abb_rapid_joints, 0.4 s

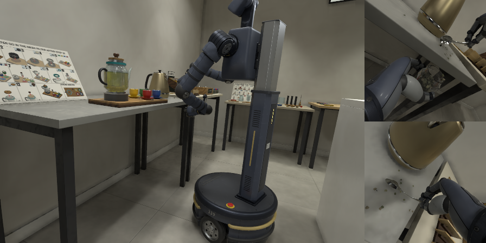R joints 58 24 -59 90 34 -77 18, 636 -99 871, 10 -26 -96, 87 49 -4, 0, tips 14 42 125, 24 53 125, 7 54 125, -10 43 56, -22 42 51. L joints 36 15 -102 87 133 78 11, 482 -57 720, 67 -69 -26, -72 -70 0, 56, tips 15 -11 125, 24 -82 125, 7 -83 126, -10 -43 56, -22 -41 51. Torso joints 649. Base. Camera -559 1161 931, 67 -72 -19, -72 -69 7
T_ROB_R: MoveAbsJ [58.2,24.4,-58.6,90.0,33.7,-77.4,18.1], vmax, fine, tool0;
T_ROB_R: g_MoveTo 0.0;
T_ROB_R: Set_thumb [14.4,41.5,124.6];
T_ROB_R: Set_index [24.4,52.7,125.1];
T_ROB_R: Set_middle [6.6,53.6,125.4];
T_ROB_R: Set_ring [-10.0,43.1,56.2];
T_ROB_R: Set_little [-21.8,41.7,50.7];
T_ROB_L: MoveAbsJ [36.1,14.8,-101.9,86.8,133.1,77.7,10.7], vmax, fine, tool0;
T_ROB_L: g_MoveTo 56.1;
T_ROB_L: Set_thumb [14.9,-11.3,124.5];
T_ROB_L: Set_index [23.7,-82.2,125.5];
T_ROB_L: Set_middle [6.6,-82.7,125.8];
T_ROB_L: Set_ring [-10.3,-43.0,56.2];
T_ROB_L: Set_little [-22.1,-41.5,50.8];
Set_torso [649.3];
Set_base [0.0,0.0,0.0];

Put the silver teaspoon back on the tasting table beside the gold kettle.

T_ROB_R: MoveAbsJ [56.1,26.1,-58.3,92.3,33.2,-76.4,19.0], vmax, fine, tool0;
T_ROB_R: Set_thumb [17.1,56.5,119.3];
T_ROB_R: Set_index [22.2,45.1,122.1];
T_ROB_R: Set_middle [5.8,45.9,121.6];
T_ROB_R: Set_ring [-10.1,43.3,56.1];
T_ROB_R: Set_little [-21.4,41.7,50.6];
T_ROB_L: MoveAbsJ [36.1,14.8,-101.9,86.9,133.1,77.7,10.7], vmax, fine, tool0;
T_ROB_L: g_MoveTo 41.1;
T_ROB_L: Set_thumb [17.9,-35.6,121.3];
T_ROB_L: Set_index [22.4,-70.2,124.3];
T_ROB_L: Set_middle [6.3,-68.8,123.3];
T_ROB_L: Set_ring [-10.6,-42.4,56.0];
T_ROB_L: Set_little [-21.8,-41.5,50.7];
